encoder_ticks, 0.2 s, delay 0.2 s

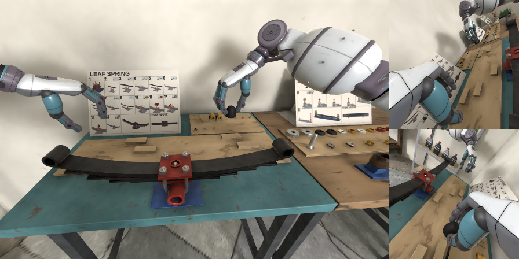R joints 129 46 -74 85 118 -84 -49, 786 -179 165, 1 -1 -100, -1 100 -1, 28, tips 22 32 153, 34 82 155, 9 79 154. L joints -21 106 69 110 117 -46 -20, 718 298 169, 17 -20 -97, -63 73 -26, 57, tips 21 -19 153, 30 -97 155, 6 -96 155. Torso joints 267. Base. Head -4 31. Camera 271 -6 388, 85 -6 -52, -7 -100 0
3521,2568,1207,3011,3390,1093,1494,28,22,32,153,34,82,155,9,79,154,1805,3249,2833,3304,3378,1523,1821,57,21,-19,153,30,-97,155,6,-96,155,267,0,0,2048,2003,2401

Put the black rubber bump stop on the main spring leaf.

3536,2578,1209,3144,3393,1143,1613,13,22,43,151,33,76,154,9,74,153,1804,3250,2833,3304,3377,1524,1822,57,21,-19,153,30,-97,155,6,-96,155,268,0,0,2048,2003,2401
